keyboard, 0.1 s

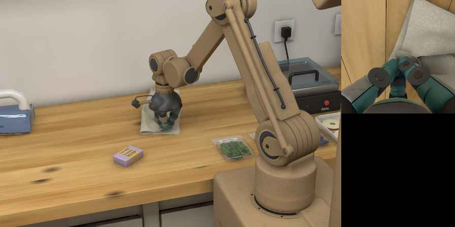R -45 855 1662, -1 100 0, 18 0 98, 0, tips 0 -7 118, 10 6 120, -8 5 119. Camera 885, -2 44 90, 100 4 0

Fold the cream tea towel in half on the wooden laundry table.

> z7 thumb 0 -4 4 index 3 2 5 middle -3 2 4
